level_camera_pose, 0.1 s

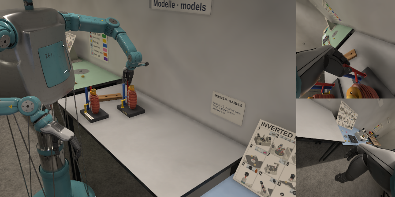R -301 574 777, 1 100 0, 97 -1 -24, 65, tips 15 7 125, 21 87 126, 4 87 125. L -126 576 1537, -3 100 0, 55 2 -84, 6, tips 15 -36 124, 20 -57 125, 4 -57 126. Base. Camera 750, 0 41 91, 100 0 0
R425644444501600500597499476065t500500500i500500500m500500500 L468644634497600500555502416006t500500500i500500500m500500500 B500500500

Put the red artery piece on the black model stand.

Rt500501500i500499500 L468645634497600500555502416000t500492497i500504499m500504499
